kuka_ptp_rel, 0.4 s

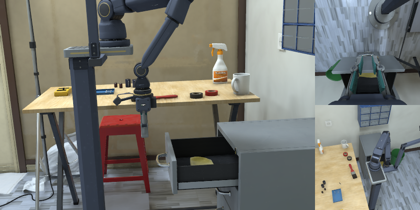R joints 34 78 -23 131 -42 -35 -3, 215 -198 691, 1 0 -100, 0 100 0, 24. Camera 206 -1477 1090, 5 97 -23, 100 -6 -4

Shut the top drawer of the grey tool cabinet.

PTP_REL {A1 0.07, A2 2.03, A3 0.42, A4 -1.61, A5 0.91, A6 -0.33, A7 -0.13}
